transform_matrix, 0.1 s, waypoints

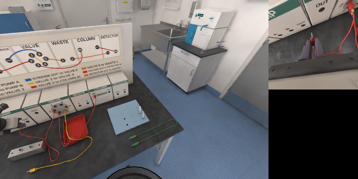R 578 633 113, 48 13 -87, 28 -96 1, 11. Base. Head 0 41. Camera 254 0 662, 75 0 -66, 0 -100 0
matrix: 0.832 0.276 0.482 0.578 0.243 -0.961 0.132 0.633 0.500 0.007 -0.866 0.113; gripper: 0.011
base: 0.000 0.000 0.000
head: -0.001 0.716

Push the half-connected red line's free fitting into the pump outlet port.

matrix: 0.793 0.399 0.460 0.588 0.344 -0.917 0.202 0.658 0.502 -0.002 -0.865 0.090; gripper: 0.000
head: 0.002 0.716
